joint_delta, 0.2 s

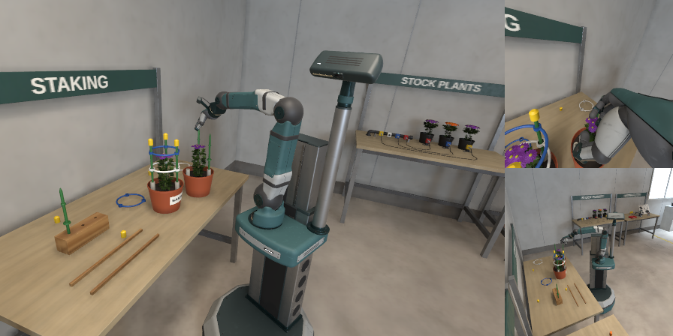R joints 94 -14 113 31 45, 59 -483 1117, 40 -36 -84, -63 -78 3, 17, tips 17 24 106, 17 70 108, 6 43 74. Torso joints 480. Base. Camera 819 577 1461, -69 -62 -38, -69 72 9

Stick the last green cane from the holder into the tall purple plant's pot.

R430509492503504499t500500500i500500500m500500500 B500500500
